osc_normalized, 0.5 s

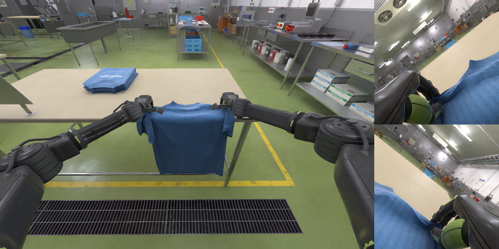R 765 -198 827, 50 0 -86, 86 0 50, 0, tips 16 46 121, 23 59 126, 4 57 125, -13 52 122, -28 54 110. L 738 193 826, 50 0 -86, -86 0 -50, 0, tips 17 -46 121, 19 -62 126, 5 -57 125, -12 -53 122, -28 -56 109. Base. Head 0 40. Camera 109 0 1252, 76 0 -65, 0 -100 0

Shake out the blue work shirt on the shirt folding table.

[0.022, -0.004, 0.002, 0.000, 0.000, 0.000, 0.99, 0.000, 0.000, 0.000, 0.000, 0.000, 0.000, 0.000, 0.000, 0.000, 0.000, 0.000, 0.000, 0.000, 0.000, 0.000, 0.005, -0.001, -0.001, 0.000, 0.000, 0.000, 1.00, 0.000, 0.000, 0.000, 0.000, 0.000, 0.000, 0.000, 0.000, 0.000, 0.000, 0.000, 0.000, 0.000, 0.000, 0.000, 0.000, 0.000, 0.000, 0.000, 0.000]
